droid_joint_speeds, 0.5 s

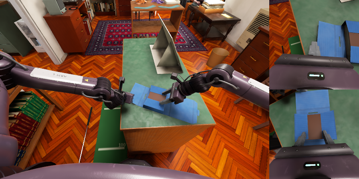R joints 71 59 -78 108 -57 5 -118, 492 -135 42, 16 56 -81, 96 -28 0, 60. L joints 96 40 -121 119 -36 -47 -43, 520 73 19, 69 -16 -71, -25 -97 -3, 0. Torso joints 641. Base. Camera 130 -9 548, 63 6 -77, 9 -100 -1

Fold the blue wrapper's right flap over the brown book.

[0.00, 0.00, 0.00, 0.00, 0.00, 0.00, 0.00, 0.45, 0.10, -0.11, 0.22, 0.08, -0.46, 0.06, 0.39, 0.99, 0.001, 0.000, 0.000, 0.000]
